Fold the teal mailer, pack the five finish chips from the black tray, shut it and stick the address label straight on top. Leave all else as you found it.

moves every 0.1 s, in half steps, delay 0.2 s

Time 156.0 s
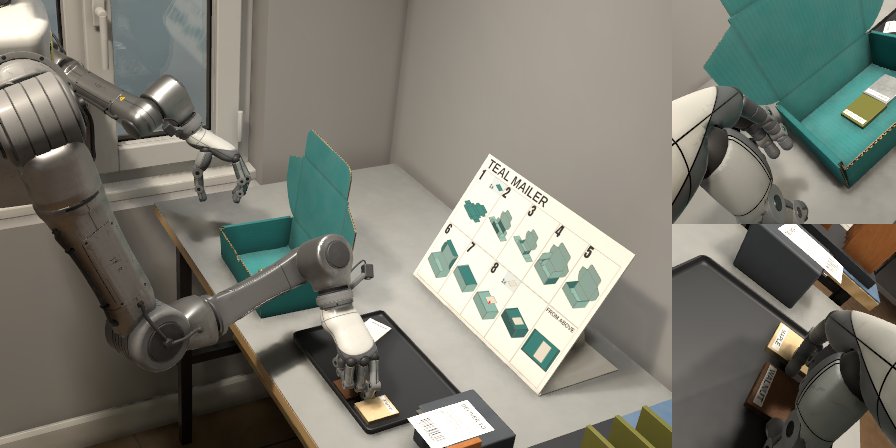C530 R530759558500600498548498412031t514518624i517583626m507547580r489544571e445716531 L457732673504598482401501483053t513484634i525415636m506414635r489414631e349673711

Rt500509499m500500497r500500497
Rt500510499i501492498m500500497r500500497
Rt500509498m500500497r500500497
R499494496t500509499m500500497r500500497e507500495
R499478496t500510499i501493498m500500497r500501497
R500450498t500509499m500500497r500501497
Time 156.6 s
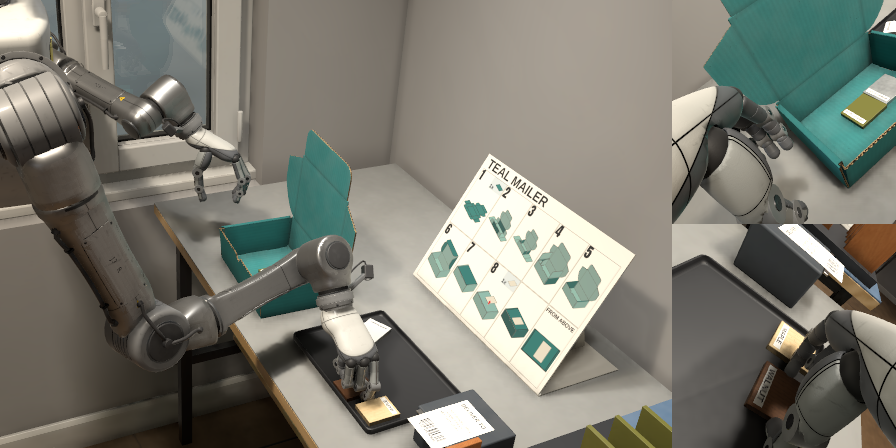C530 R530759558500600499548499412029t514519624i517580625m507548574r489544566e445717530 L457732673504598482401501483053t513484634i525415636m506414635r489414631e349673711

R498428498t500509498m500500497r500501497
R496418501t500509498m500500497r500501497
R498420498t500509498m500501497
R500448498t500508499r500501499
R500480498t500508499r500501499
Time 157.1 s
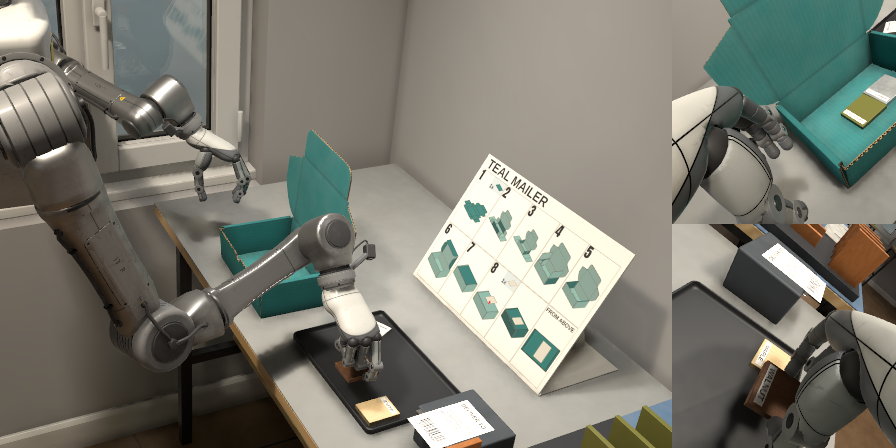C530 R529742558501600499548498412028t515520624i517581625m507548569r489545561e448716531 L457732673504598482401501483053t513484634i525415636m506414635r489414631e349673711

Rt500508499
Rt500508498i501491497
R496498503500496500500t500509498e503498493
R480494527500472500500t500509498e491504481
R459488552500446500500t500509498i501492498e476512471
